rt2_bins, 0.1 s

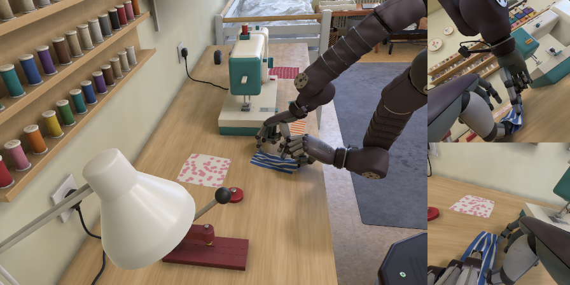R 712 -90 18, 13 32 -94, 95 -33 2, 36, tips 15 5 140, 15 78 140, 7 35 80, -9 32 70, -22 31 63. L 665 -45 35, 80 -19 -57, -56 13 -82, 23, tips 15 -14 139, 15 -71 141, 6 -35 80, -9 -32 70, -22 -31 62. Camera 677 841 674, 20 -81 -55, -98 -19 -8

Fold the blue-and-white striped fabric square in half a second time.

0 128 128 127 128 128 128 174 128 128 128 128 128 128 128 128 128 128 128 128 128 128 128 128 128 128 128 128 128 201 128 128 128 128 128 128 128 128 128 128 128 128 128 128 128
